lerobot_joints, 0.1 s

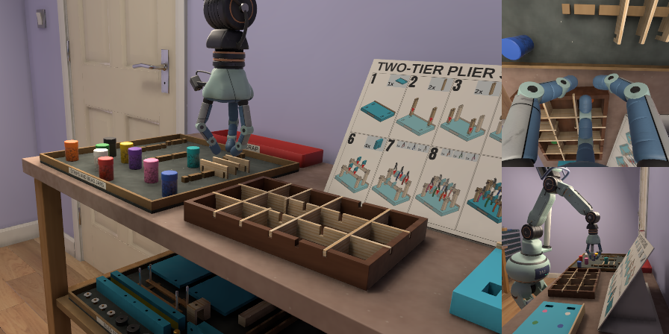R joints -5 21 104 -2 46 17, 460 41 92, 0 0 -100, 98 -18 0, 24, tips 0 -20 146, 17 10 147, -17 10 146. Torso joints 230. Base. Camera 84 -712 280, 48 84 -26, 87 -49 4
{"j1.pos": -5.1, "j2.pos": 20.7, "j3.pos": 103.7, "j4.pos": -1.6, "j5.pos": 45.9, "j6.pos": 16.8, "grip.pos": 17, "thumb_x.pos": 0.0, "thumb_y.pos": -20.2, "thumb_z.pos": 146.3, "index_x.pos": 17.3, "index_y.pos": 10.2, "index_z.pos": 146.6, "middle_x.pos": -17.1, "middle_y.pos": 10.1, "middle_z.pos": 146.3, "t1.pos": 230.0, "forward.pos": 0.0, "left.pos": 0.0, "turn_left.pos": 0.0}

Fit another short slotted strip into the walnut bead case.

{"j1.pos": -8.3, "j2.pos": 21.7, "j3.pos": 101.9, "j4.pos": -2.3, "j5.pos": 46.8, "j6.pos": 11.9, "grip.pos": 18, "thumb_x.pos": 0.0, "thumb_y.pos": -20.2, "thumb_z.pos": 146.3, "index_x.pos": 17.0, "index_y.pos": 10.5, "index_z.pos": 146.4, "middle_x.pos": -17.4, "middle_y.pos": 10.2, "middle_z.pos": 146.4, "t1.pos": 230.0, "forward.pos": 0.0, "left.pos": 0.0, "turn_left.pos": 0.0}
